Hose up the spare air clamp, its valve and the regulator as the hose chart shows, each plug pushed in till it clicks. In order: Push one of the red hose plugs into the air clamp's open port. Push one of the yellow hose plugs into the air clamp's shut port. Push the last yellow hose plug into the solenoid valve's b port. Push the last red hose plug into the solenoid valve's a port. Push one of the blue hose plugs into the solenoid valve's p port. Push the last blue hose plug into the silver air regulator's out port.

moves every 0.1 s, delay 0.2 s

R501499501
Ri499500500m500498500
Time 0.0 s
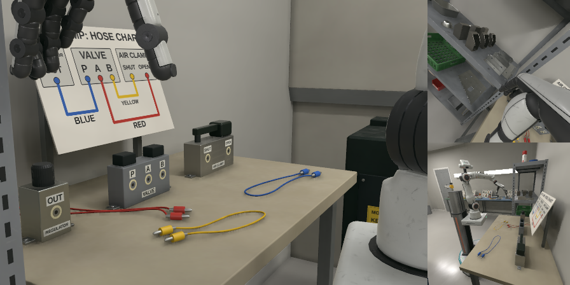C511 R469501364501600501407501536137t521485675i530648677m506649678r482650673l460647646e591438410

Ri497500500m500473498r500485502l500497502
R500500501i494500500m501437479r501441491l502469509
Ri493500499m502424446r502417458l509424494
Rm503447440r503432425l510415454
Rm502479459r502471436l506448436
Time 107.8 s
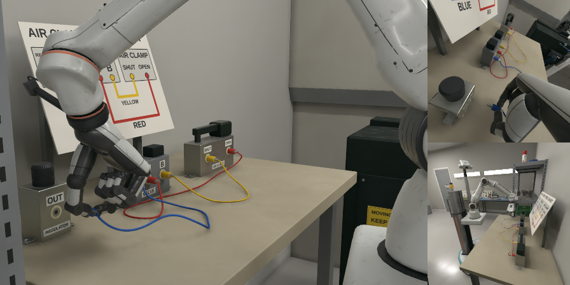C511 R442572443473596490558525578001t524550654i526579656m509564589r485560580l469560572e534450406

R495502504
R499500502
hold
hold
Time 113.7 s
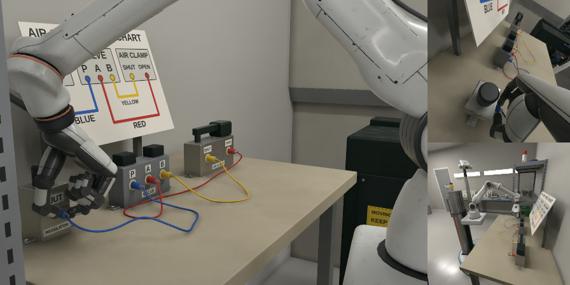C511 R429574448475596487560526576012t523542654i525588656m509563593r486560582l469558574e522459410

R504494500i500499501m500499507r500500505
R505488499m499499506r500500503l501500502
R509481499r500500503l500500502
R515474499l500500502
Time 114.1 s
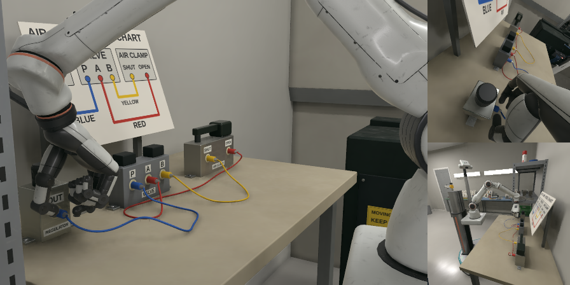C511 R430572448474596487560526576017t524540654i524594657m509562603r486558590l469556580e523458410

R522469501m500500501r500500502l500500502
R530465503l501500502
R535467505
R537471506l501499501
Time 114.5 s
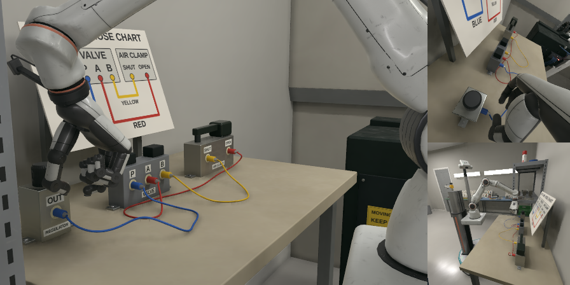C511 R435563448474596487559527576017t524540654i524594657m508562605r486558593l469556583e531452409

R534478507
R528483506
R521489505
R514493503
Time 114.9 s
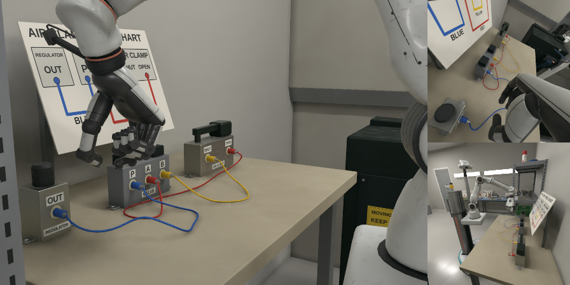C511 R451549450473595486559527576017t524540654i524594657m509562605r486558594l470555585e546444407

R508496502
hold
hold
hold
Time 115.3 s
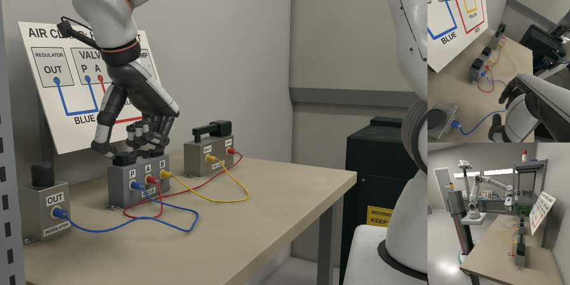C511 R456547451474596487559527576017t524540654i524594657m509562605r486558594l470555585e552441406

hold
hold
hold
hold
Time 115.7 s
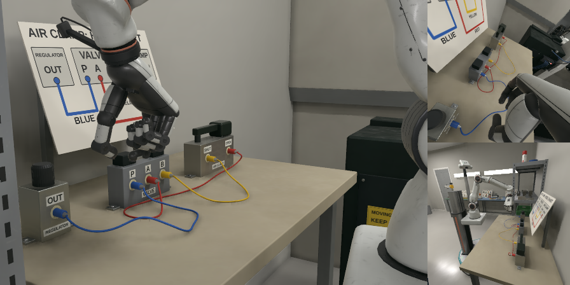C511 R456547451475596487560526576017t524540654i524594657m509562605r486558594l470555585e552441406

hold
hold
hold
hold
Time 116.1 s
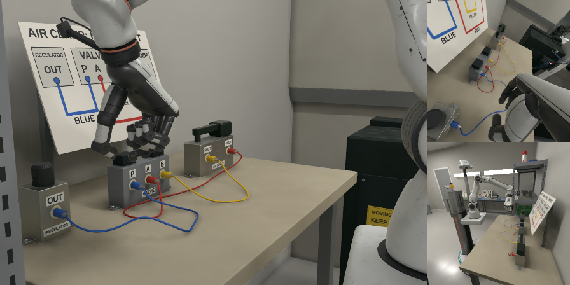C511 R456547451475596487560526576017t524540654i524594657m509562605r486558594l470555585e552441406

hold
